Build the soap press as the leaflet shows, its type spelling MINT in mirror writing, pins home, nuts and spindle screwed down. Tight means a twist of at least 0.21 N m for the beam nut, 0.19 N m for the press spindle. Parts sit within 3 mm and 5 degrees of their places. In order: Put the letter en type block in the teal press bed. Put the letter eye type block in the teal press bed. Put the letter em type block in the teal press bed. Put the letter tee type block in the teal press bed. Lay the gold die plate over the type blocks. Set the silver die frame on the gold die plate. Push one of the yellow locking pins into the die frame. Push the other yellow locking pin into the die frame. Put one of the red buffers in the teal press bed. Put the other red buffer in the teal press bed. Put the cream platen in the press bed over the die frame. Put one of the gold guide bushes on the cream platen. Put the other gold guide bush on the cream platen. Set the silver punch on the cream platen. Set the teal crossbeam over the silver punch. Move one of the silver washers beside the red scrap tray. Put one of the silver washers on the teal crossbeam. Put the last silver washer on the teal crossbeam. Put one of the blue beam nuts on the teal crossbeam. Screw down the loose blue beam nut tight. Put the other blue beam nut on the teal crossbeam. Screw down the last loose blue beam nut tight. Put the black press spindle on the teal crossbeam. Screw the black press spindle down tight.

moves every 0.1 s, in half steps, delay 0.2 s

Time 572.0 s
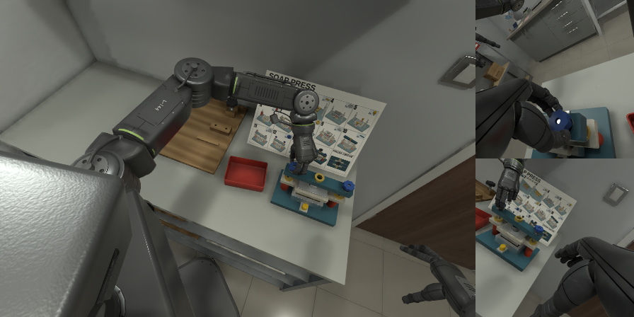C557 R593625261479596519532488594081t513490603i518589604m503590605r489590602l476588586e559610171 L551645339500600500487500599026t513479604i520442605m505441605r492465547l482466543e477589364

L496498501500422500500i500498500m500498500e443476527
L494498500500380500500t500501500i500497500m500497500
L496498498499360499500t500504500i500495500m500495500r500500501e406454535
L496496498499356499500t500507500i500493500m500493500r500501503l500500501
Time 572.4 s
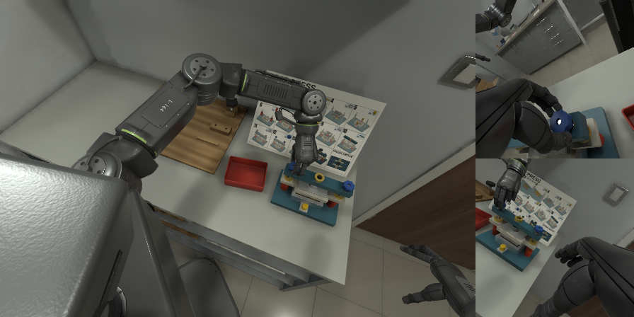C557 R593625261479596519532488594081t513490603i518589604m503590605r489590602l476588586e559611171 L551645339500600500491500600030t513482604i520439605m505440605r492465547l482466543e479585362

L499496496497358497500i500495500m500495500l500501504e442426506
L500494494497370494500r500501505
L499494493497388494500e508388462
L496494493497406494500t499501500r499500503e519404459
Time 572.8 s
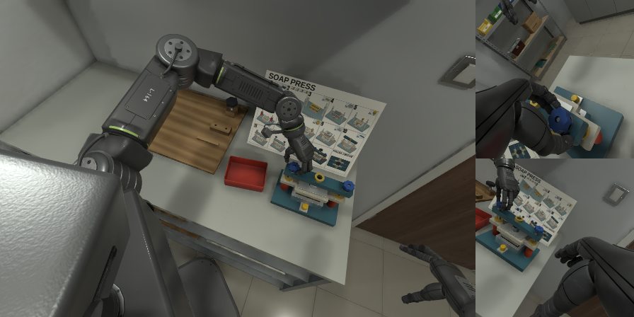C557 R593625261479596519532488594081t513490603i518589604m503590605r489590602l476588586e559610171 L550645339498600502425497567042t513487604i520433605m505433605r492466550l482467545e466576367

L493496493497414497500r499500503l500500503e510454479
L494498494497402497500r500500502l500500501e501522507
L500496497500382497500l500500501e509570521
L503494503502362496500l500500501
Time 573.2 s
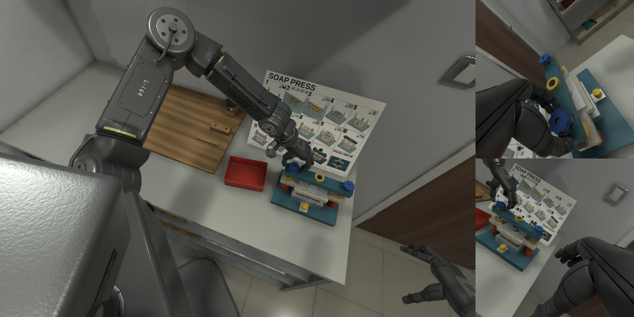C557 R593625261479596519532488594081t513490603i518589604m503590605r489590602l476588586e559610171 L550645339499600501401499516044t513489604i520432605m505432605r491467554l482467548e467562362

L504492504503350494500
L503492503503346494500e600500454
L500496497504348496500e621460421
L499496496504348499500e629430389
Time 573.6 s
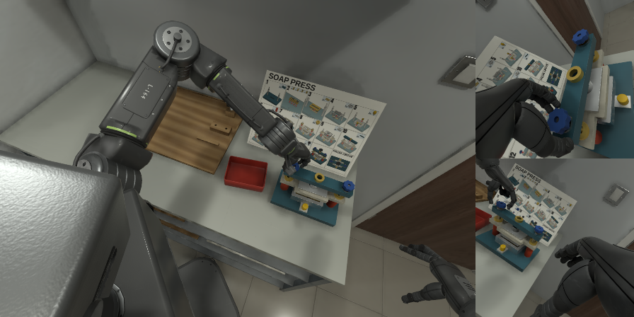C557 R593625261479596519532488594081t513490603i518589604m503590605r489590602l476588586e559611171 L550645339498600499413498451044t512489604i520432605m505432605r492467555l482467550e470570364

L497496497506352500500t500498500i500502500m500502500e626426369
L499494499506386500500t500493500i500507500m500507500e595440385
L499492499504434499500t500488500i500512500m500512500e556458419
L497494500503472500500t500489500i500512500m500512500e527476455
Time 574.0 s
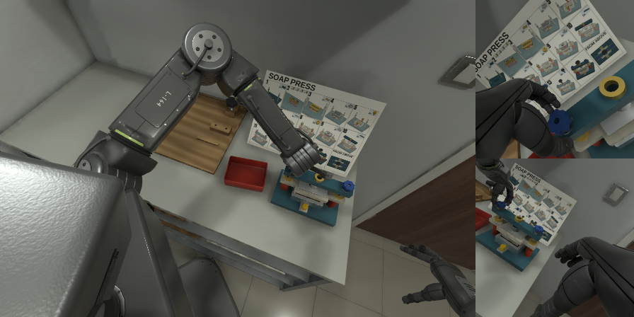C557 R593625261479596519532488594081t513490603i518589604m503590605r489590602l476588586e559610171 L551645338500600499475499403044t512489604i520432605m505432605r492467555l482467550e488563350

Lt500498500i499500500m500500499
Lt501496499i499501499m500502498r500500499l501500499
Lt501487496i498504498m500505497r500500498l501500498
Li499506498r500500497
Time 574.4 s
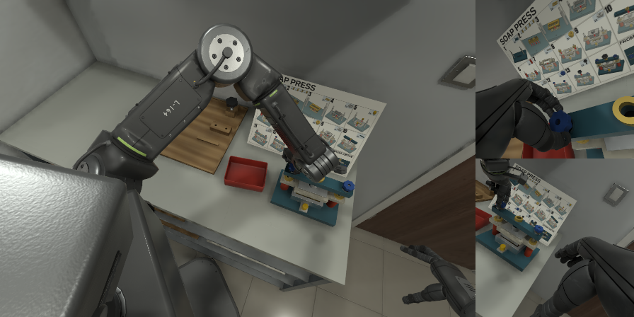C557 R593625261479596519532488594081t513490603i518589604m503590605r489590602l476588586e559610171 L551645339500600501503501400028t512481605i521441606m505440606r492467555l482467550e495557340

Lt501487497i499508499m500507499l501500498
L497498500500504500500t501486496i499509498m500508498r500500498l500500498
L497498500500536500500t502479494i499513497m499512497r500500498l500500498
L497498500499580499500t502478493m499512496r500500498l500500498
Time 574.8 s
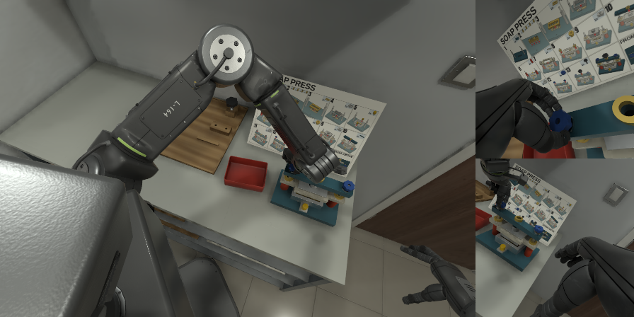C557 R593625261479596519532488594081t513490603i518589604m503590605r489590602l476588586e559610171 L551645338500600501503501400026t513479604i520441605m505440605r492467553l483467548e495557340

L497500500497616500500t502476492i498513496r500500498e422516583
L496500498497638500500t502474491m500512496r500500498l500499498e393554616
L496500498499646499500t502471489i498515496m500514495r500499498e372590630
L496498498500648497500t503469487i498517495m501515494e364614621
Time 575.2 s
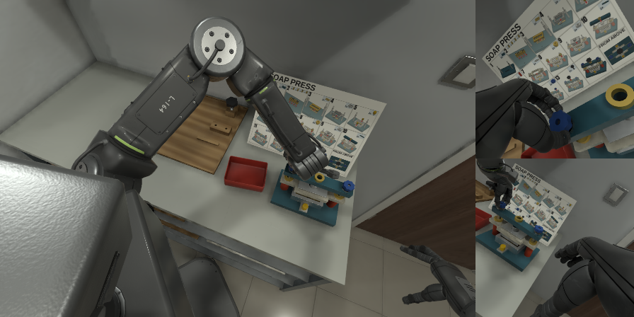C557 R593625261479596519532488594081t513490603i518589604m503590605r489590602l476588586e559610171 L551645338500600501472500404025t513480604i520442605m504442605r492467550l482467545e490556345

L496498501500648497500t503468486i498518494m501517493l500499499e372606595
L496500501500648497500r499499499
L496500501500640497500
L497498500499630496500e460532519
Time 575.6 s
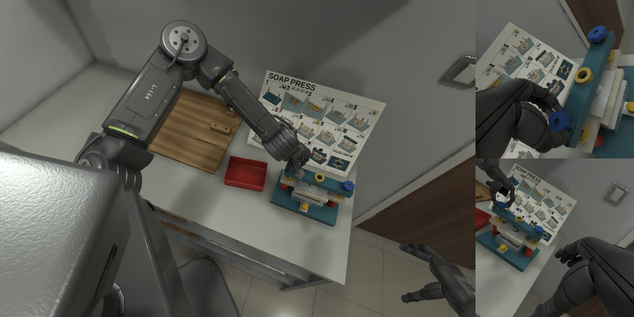C557 R593625262479596519532488594081t513490603i518589604m503590605r489590602l476588586e559611171 L551645338499600500412499452024t511479604i521442605m505441605r492466549l482466544e471570363

L499498501497618494500e477554516
L499498501497608494500
L499498501496602496500t506468486r500499499
L499498499497598497500
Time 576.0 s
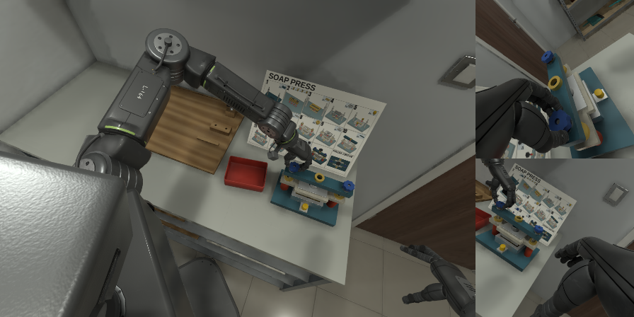C557 R593625261479596519532488594081t513490603i518589604m503590605r489590602l476588586e559610171 L550645338498600501403498522024t511479604i521443605m505441605r491465548l482465543e462577368

L497498497496596498500
L496498496496596498500
L496498496497596500500t499468486m499515494
Re503500506 L496498496497596500500e573520475
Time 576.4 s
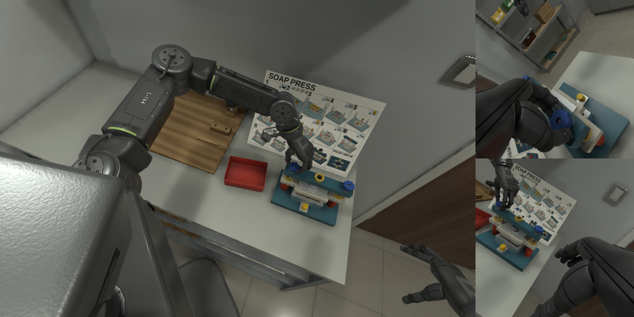C557 R593625261479596519532488594081t513490603i518589604m503590605r489590602l476588586e559610171 L551645339500600501427499568024t516479604i521442605m505442605r491464547l482465543e464586369

L494498497497596500500
Re501502504 L494498497497596500500t495468486e586496460
L499500499500586500500t497479493i498512497m501510497e585472455
L500498500500560500500t497496499i499501500m501503499
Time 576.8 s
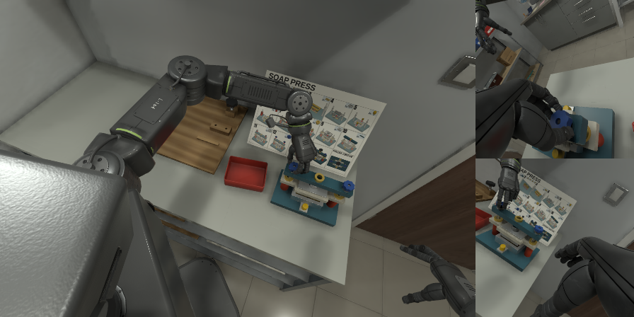C557 R593625261479596519532488594081t513490603i518589604m503590605r489590602l476588586e559610171 L551645339500600500469500595023t519478604i520442605m503443605r491464547l482465543e473590366

L500498500t498502500i500498500m501500500
L497498500500512500500t496503500i500497500m500499500
L499498501500500500500t496503500i500497500m500498500
L499500499t497503500i500497500m500498500
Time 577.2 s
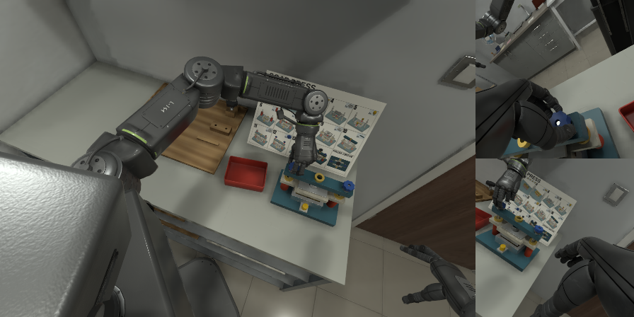C557 R593625261479596519532488594081t513490603i518589604m503590605r489590602l476588586e559610171 L550645338500600499506501600024t523478604i520442605m503442605r491464547l482465543e482587361

L499500499501482499500t497508500i500493500m500493499r500500501l500500501
L497500497503444500500t496509500i500493500m501492499r500502503l500501503e457488522
L497498500503402500500t495506500i500496500m502494500r500501505e427472534
L496498501500370500500r500501503l500501504
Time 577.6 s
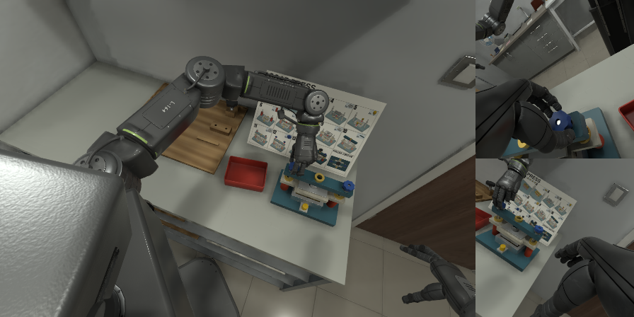C557 R593625261479596519532488594081t513490603i518589604m503590605r489590602l476588586e559610171 L551645338500600499505501600033t519483604i520437605m503438605r491464547l482465543e482586361

L496498501499356499500l501501503
L496496498497356497500t498500500r500500502l501501503
L499496496497362494500t499500501
L499494493497378494500e486396477
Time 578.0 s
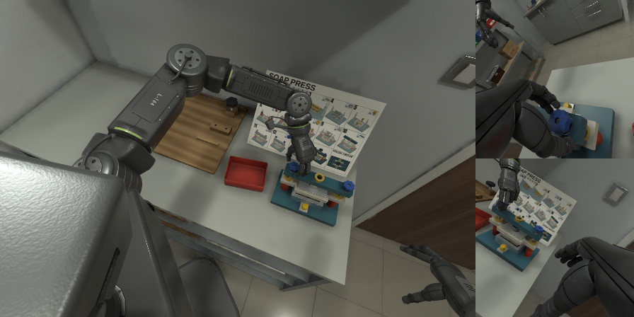C557 R593625261479596519532488594081t513490603i518589604m503590605r489590602l476588586e559611171 L551645339499600502449498586044t514489604i520433605m505432605r492466552l482467548e470581366

L497494494497392494500r500500502l500500501e508402468
L496494493496404496500e509442478
L496496493497400497500e503502500
L499496496499384496500r500500501e508554514
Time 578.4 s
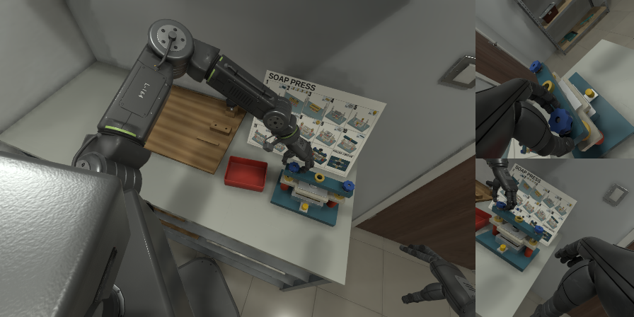C557 R593625261479596519532488594081t513490603i518589604m503590605r489590602l476588586e559611171 L551645339499600502406498533044t513489605i520433605m505432605r492466554l482467550e465567365

L501494501502364496500
L504492504503352494500
L503492503503348494500e597506460
L500494497504348496500e616468431
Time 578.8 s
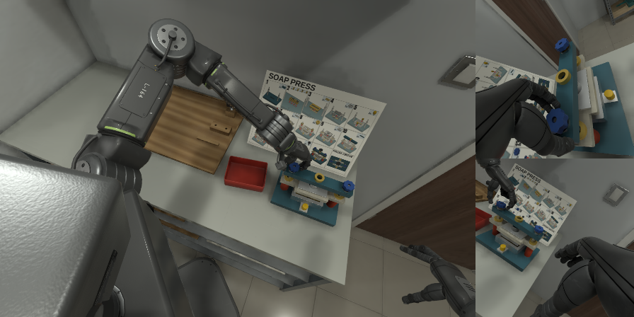C557 R593625261479596519532488594081t513490603i518589604m503590605r489590602l476588586e559611171 L550646338497600499403497476044t513489605i520433605m505432605r492466555l482467550e467570365

L499496496504348499500e628438400
L497496497506348500500e629424374
L497494497506374500500t500495500i500505500m500505500e606432379
Lt500489500i500511500m500511500e569450410
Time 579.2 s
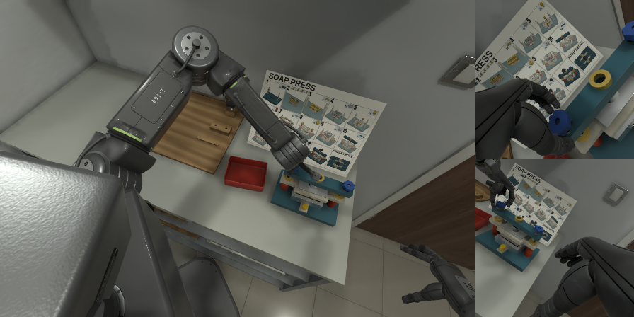C557 R593625261479596519532488594081t513490603i518589604m503590605r489590602l476588586e559611171 L551645338500600498451498413044t513489605i520433605m505432605r492466555l482467550e482568357

L497494500503478500500t500488500i500512500m500512500
L497496503501530501500t500494500i500505500m500506500e493476490
L496498501501564501500t500493498i499503499m500503498r500500499l500500499
L494498500500582500500t501479493i498509497m500508496r500500498l500500498e455492537
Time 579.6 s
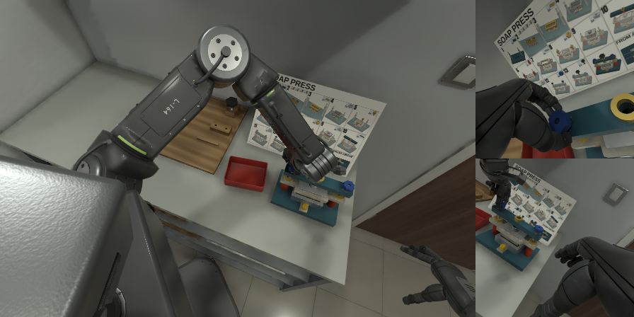C557 R594625261479596519532488594081t513490603i518589604m503590605r489590602l476588586e559610171 L551645338500600500501500400028t513481605i520440606m505439606r492466555l482467550e494559342

L496500498500590500500t501470488i498513496m500511495r500500497l501500498e439518564
L496498498500594500500t500469486i498515495m500513494l501499498e426546585
L497498500500594500500t498471487r500500498l501499498e416564591
L499496501499594499500i499516495r500500498l500500498e412576587
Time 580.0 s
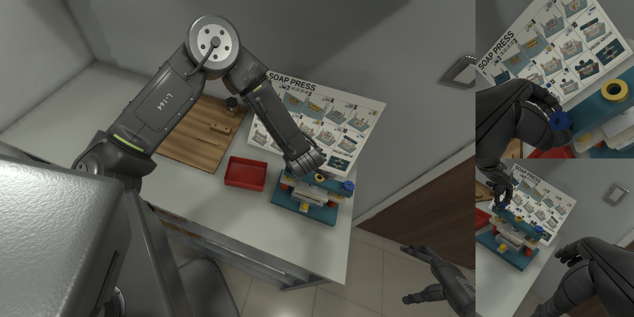C557 R593625261479596519532488594081t513490603i518589604m503590605r489590602l476588586e559610171 L551645338500600501464501407025t516479604i519441605m505441605r492466553l482467548e488557347

L499496501499584499500t494474489m500514495r500500498l500500498e418572573
L496496501500566497500t492474488m500513495r500500498l500500498e432558554
L494496503500550497500e451546536
L493496504501538499500t490475489i499511497m501514495r500500498l500499498e461534526
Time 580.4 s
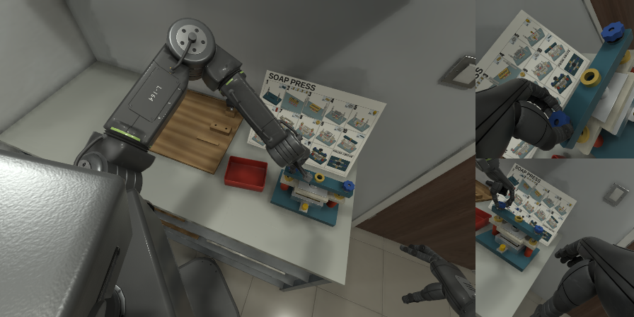C557 R594625261479596519532488594081t513490603i518589604m503590605r489590602l476588586e559611171 L551645338499600500424500435021t521476603i520443605m504441604r492466551l482467546e476567360

L493496507500534500500e467528520
L493496507500532500500t488477490r500499498
L493498510497540500500
L493498510497558500500
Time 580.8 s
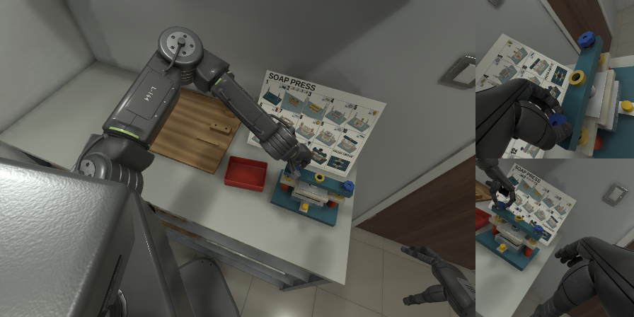C557 R594625261479596519532488594081t513490603i518589604m503590605r489590602l476588586e559610171 L551645337500600501410501455018t521474603i520446604m505441604r492466549l482466544e469573365

L493498510497564500500t486478490i499508497m500515494r500499499l500499499
L493496513500558500500t496478490i498508497m499513495
L494496514500546500500e479514509
L494498514500536500500t495476488i498513496m500519493r499499500e483514508
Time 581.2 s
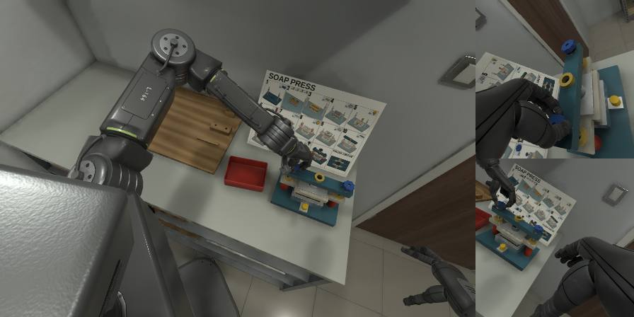C557 R594625260479596519532488594081t513490603i518589604m503590605r489590602l476588586e559610171 L551645337500600500402500481013t521470602i520448604m505442604r492465547l482465543e465575367

L493498513499532499500e489512505
L494498511499530499500
L491500511500540500500t491485492
L491500511499558501500t489492496i498510496m499514494
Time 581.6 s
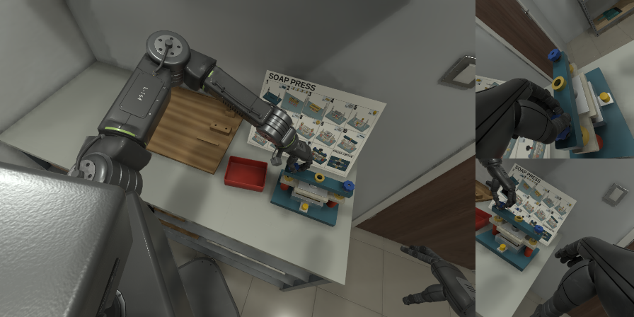C557 R594625261479596519532488594081t513490603i518589604m503590605r489590602l476588586e559611171 L551645337500600500400500504003t527461599i520448604m506443605r491464547l482465543e462577368

L491500511500574500500t489496499i498508497m499512496
L491500511499584501500t488500501i499507498m498510496
L491498511499590499500t488504503i499505498m499508497
L491498511497592500500t487509505i500504499m499506498
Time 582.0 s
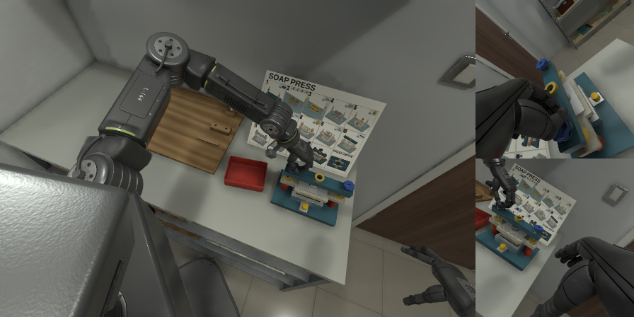C557 R594626260479596519532488594081t513490603i518589604m503590605r489590602l476588586e559610171 L551645337500600501405500531000t527456596i519449604m506445604r491464547l482465543e461578369

L491500511496594498500t487512506i500504499m500504499
L493502510497594500500t487513507i500504499e556540486
L494504508496594501500i499506499e563526479
L494506503499594501500t495511505e576518472
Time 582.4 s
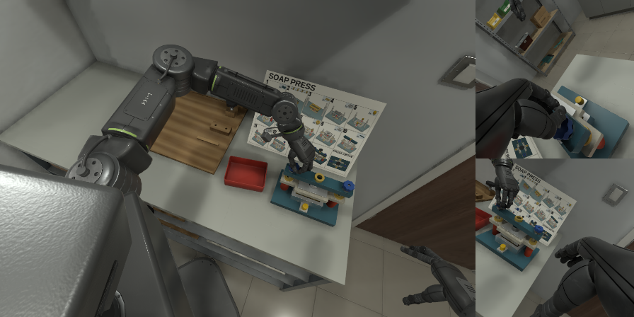C557 R593625261479596519532488594081t513490603i518589604m503590605r489590602l476588586e559610171 L551644338500600501430499572000t524453595i520446605m504445605r491464547l482465543e464585369

L493506501499594501500t496510505i498510497m501507497
L492506500499596501500e584500458
L491506503499578501500t497511505i499507498m500505498l500500501e575480459
L493506504499548501500t497520507i500500499m500497500r500501503l500500502e552476470
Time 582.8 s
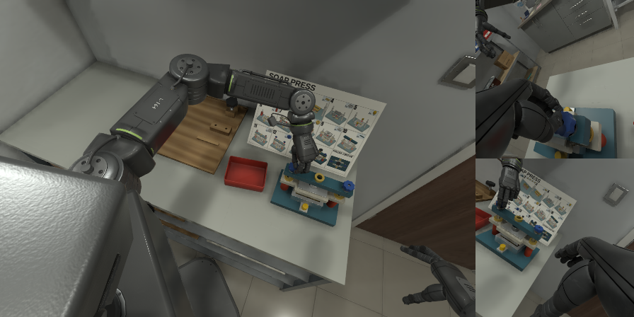C557 R594626261479596519532488594081t513490603i518589604m503590605r489590602l476588586e559610171 L551644338501600500473500596000t517455597i520443606m505445605r491464547l482465543e474589365

L493506507499520501500t497530508i500491500m500489501r501502507l501502505
Lt498533508i500488500m501487501r500501505l501502504
Lt498535506m500489500
Lt500535504m500495500r500500502l500500501
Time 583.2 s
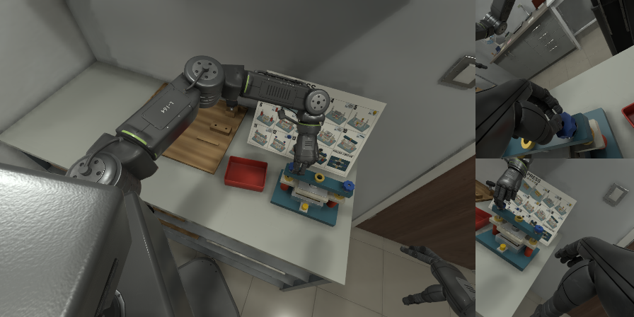C557 R593625261479596519532488594081t513490603i518589604m503590605r489590602l476588586e559611171 L551643338501600499505501600005t514460598i519442605m505442605r491465550l482465545e482586361

L498508507501498501500t500538504l500500501
Lt500541503l500500501
Lt500544501r500500501l500500501
Lt500546499l500500501
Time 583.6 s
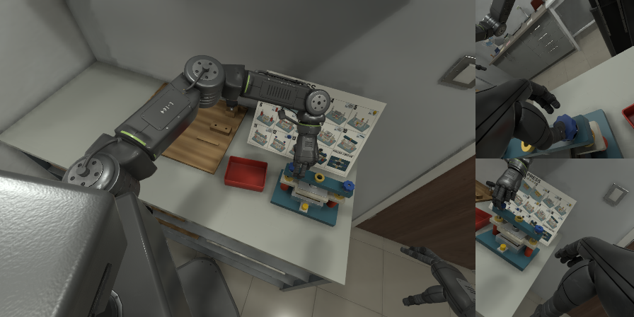C557 R593625260479596519532488594081t513490603i518589604m503590605r489590602l476588586e559611171 L551643337500600499506501600024t514469600i519432605m505432605r492466554l482467548e483585360

L497512517499500501500t500549498l500500501
L497514517499504501500t501548497
L495516518500480500500t501547497
L497518520501434501500t501546496e448494527
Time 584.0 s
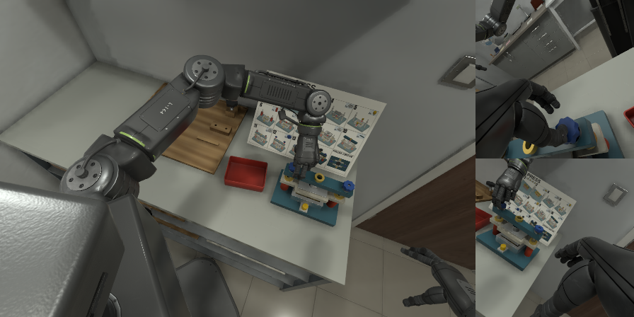C557 R593625260479596519532488594081t513490603i518589604m503590605r489590602l476588586e559611171 L551643336501600500506500600028t514472602i519432605m505432605r492466555l482467549e483585360

L495520521501390501500t502544497e414480540
L495520521499362501500t502543497e403468540
L490520518497354500500t504542498
L487520515496356498500t505541499
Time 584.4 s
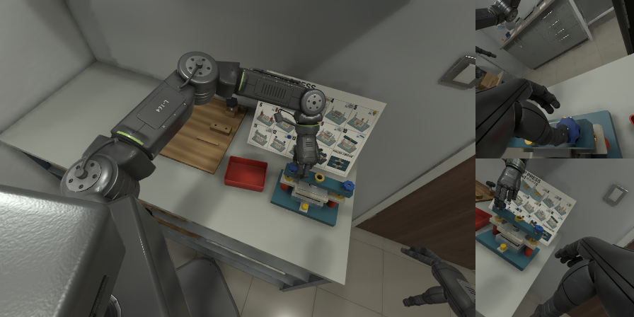C557 R593625260479596519532488594081t513490603i518589604m503590605r489590602l476588586e559611172 L551643336501600501482499598028t513472603i519432605m505432605r492466555l482467549e478584363

L486518511496364498500t506540499e459418495
L484518504494382497500t507539500e494398473
L492512500494400494500t502513499e517398459
L495496491496414496500t496488502e519428468
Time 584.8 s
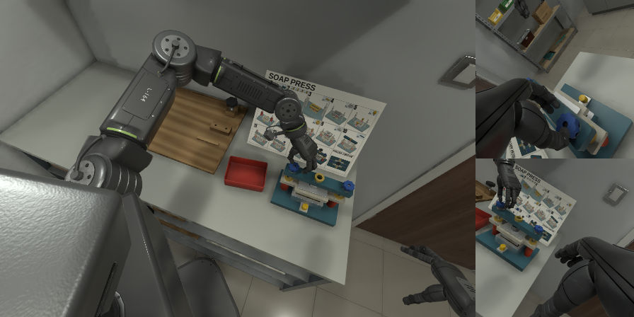C557 R593625261479596519532488594081t513490603i518589604m503590605r489590602l476588586e559611171 L551643339498600503419497558045t516490604i519432605m505432605r492466555l482467549e465574367

L495496489497410497500t494483502e506490494
L496498493500390497500t496487501e504554518
L500498503502366496500e525578518
L504496510502352493500
